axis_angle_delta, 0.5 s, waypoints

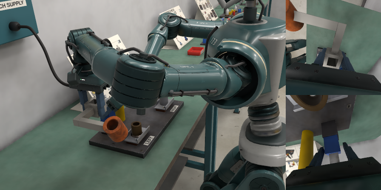R 485 151 972, 70 -2 -71, 2 100 -1, 60. L 411 329 1082, 0 0 -100, 100 -2 0, 45. Base. Camera -48 914 1460, 41 -81 -42, -91 -42 -7

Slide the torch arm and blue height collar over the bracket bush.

right position: 1.4 -0.1 -1.3; rotation: 0.83 0.53 0.15 0.5; gripper: 5.8
left position: 0.0 0.0 0.1; rotation: 0.69 0.72 -0.03 0.4; gripper: 3.5
